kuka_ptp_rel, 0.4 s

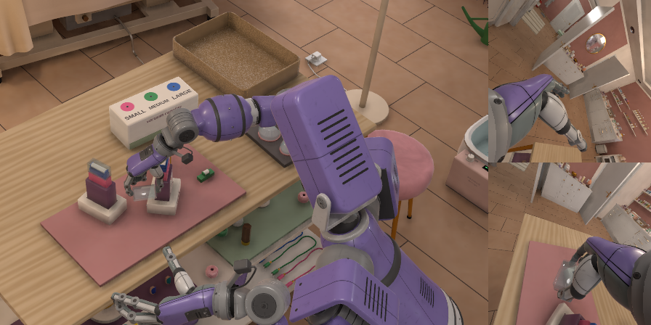R joints 98 60 -73 93 76 -54 10, 588 -258 172, 0 2 -100, 91 41 0, 38, tips 15 9 124, 15 80 125, 6 44 63, -10 42 56. L joints 67 79 22 136 71 -87 141, 418 310 587, 82 -57 -7, -53 -80 26, 96, tips 15 12 123, 21 -106 124, 4 -106 125, -13 -107 122. Torso joints 429. Base. Camera 163 1115 1697, 9 -71 -70, -98 -18 6

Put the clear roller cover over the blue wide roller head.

R: PTP_REL {A1 0.54, A2 5.99, A3 1.33, A4 5.92, A5 1.94, A6 2.85, A7 -30.56}
R: GRIP(23.0)
L: PTP_REL {A1 -0.04, A2 -0.06, A3 0.04, A4 0.04, A5 -0.03, A6 -0.05, A7 -0.01}
